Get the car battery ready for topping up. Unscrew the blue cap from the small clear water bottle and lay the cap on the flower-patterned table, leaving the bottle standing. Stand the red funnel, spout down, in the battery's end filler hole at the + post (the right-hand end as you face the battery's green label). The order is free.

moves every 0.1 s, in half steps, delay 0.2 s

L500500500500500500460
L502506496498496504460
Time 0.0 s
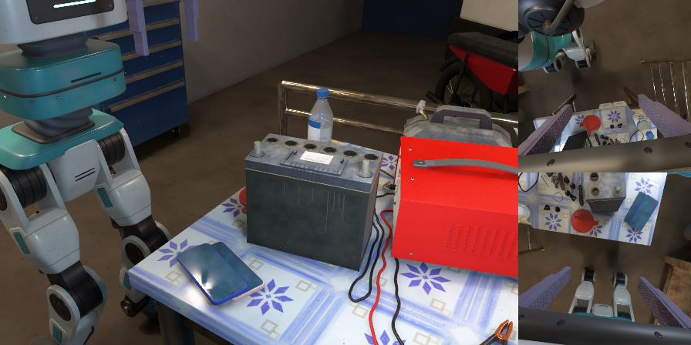C529 R455557477500600500443500418128e405502422 L462544548500600500557500582128e447492621

L503516488494490508460
L508534473488478516500
L514554456481466526500
L520570443475456535471
L524578436472450536500
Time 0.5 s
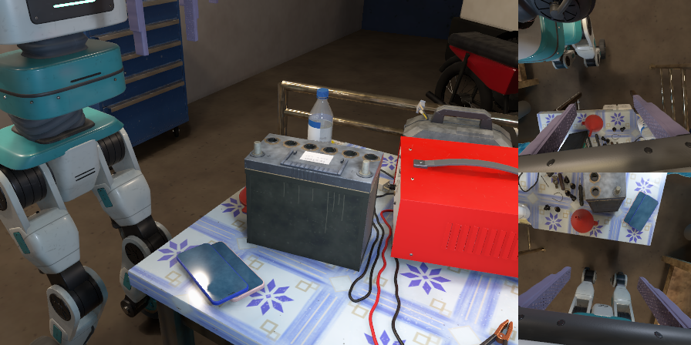C529 R455557477500600500443500418128e405502422 L464549544491599493546510588098e450494621

L525582432472448536500
L524582430474446536500e532566511
L526582430475444535500e524566509
L529582430477444531500
L529580430477442531500
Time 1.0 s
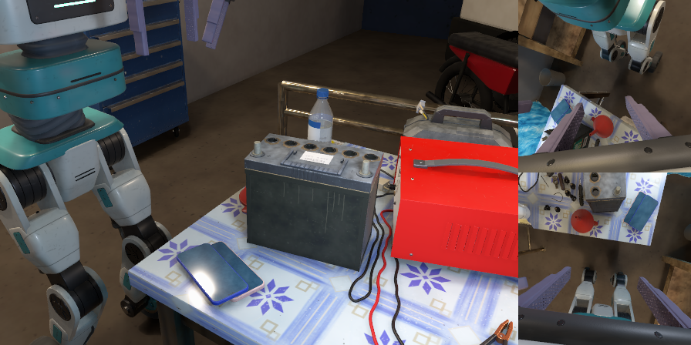C529 R455557477500600500443500418128e405502422 L470571527469586460493539592080e461509623

L531580430475440530500
L531580433473440529500
L532576436474440527500
L533572440473440525500
L532568446469440523500
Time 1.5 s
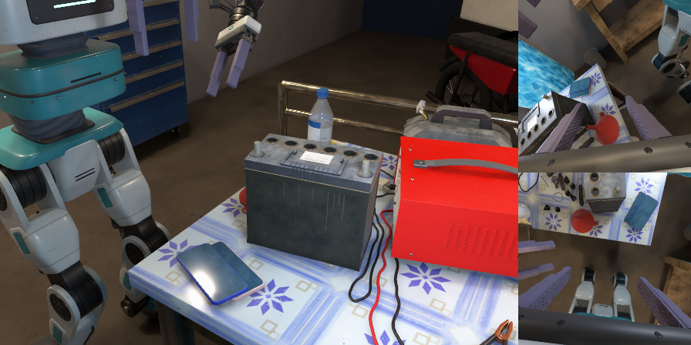C529 R455557477500600500443500418128e405502422 L477591510474567430441546566080e465529625

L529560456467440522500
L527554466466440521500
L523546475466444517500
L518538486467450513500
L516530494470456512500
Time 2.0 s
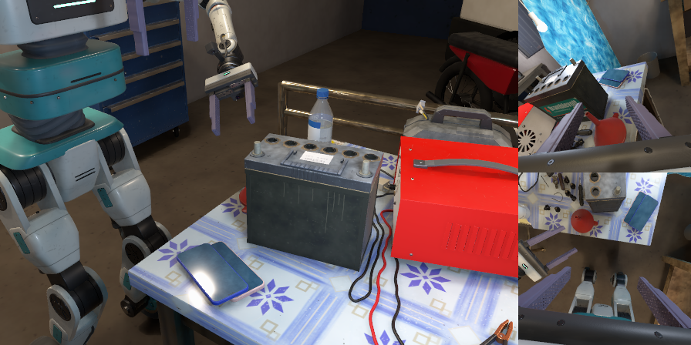C529 R455557477500600500443500418128e405502422 L485610496511538408407537505080e462552625

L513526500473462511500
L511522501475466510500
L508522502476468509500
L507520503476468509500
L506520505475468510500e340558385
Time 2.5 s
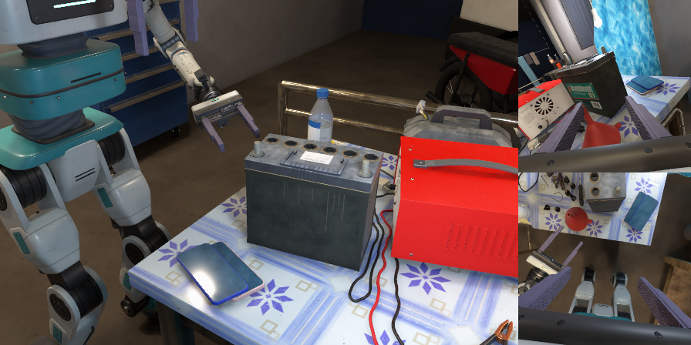C529 R455557477500600500443500418128e405502422 L488617495540518410409524465080e428588621

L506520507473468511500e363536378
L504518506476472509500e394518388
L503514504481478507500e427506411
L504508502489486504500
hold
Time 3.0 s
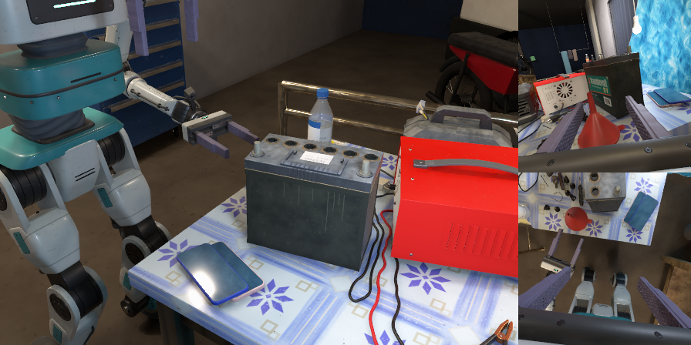C529 R455557477500600500443500418128e405502422 L490623497564502423423503436080e388602592

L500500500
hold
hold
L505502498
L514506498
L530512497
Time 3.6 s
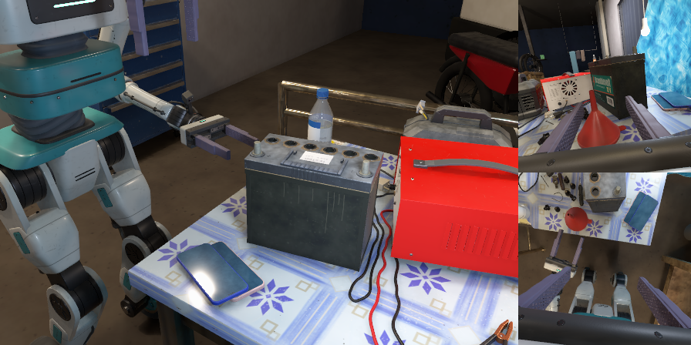C529 R455557477500600500443500418128e405502422 L490624497567500426426500433080e383602585

L545520493
L555522486
L554520479
L549514472
L541508464
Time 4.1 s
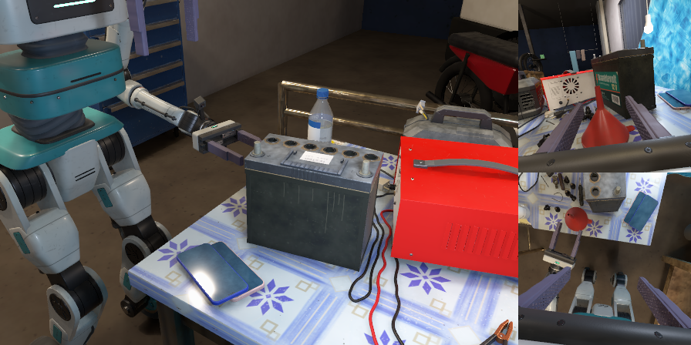C529 R455557477500600500443500418128e405502422 L499627495567500426426500433080e392607582

L532502469
L522502477
L512502488
hold
hold
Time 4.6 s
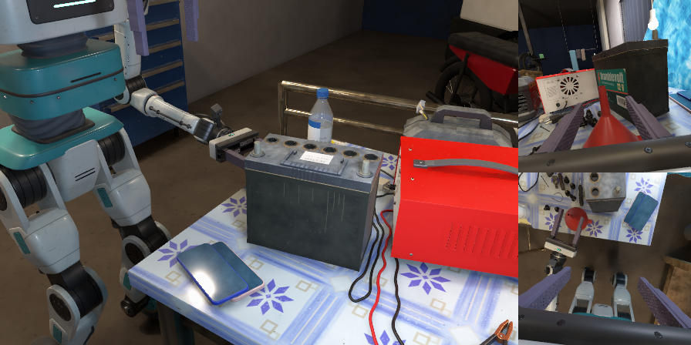C529 R455557477500600500443500418128e405502422 L510629487567500426426500433080e403611576

L498500499500500500460
L498500499500500500460
L500500500500500500460
hold
L500500500500500500460
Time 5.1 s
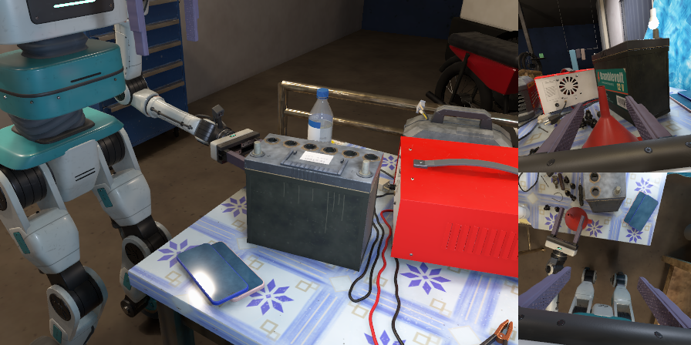C529 R455557477500600500443500418128e405502422 L510629486567500426426500433080e403611576

L500500500500500500460
L500500500500500500461
hold
hold
L498494504
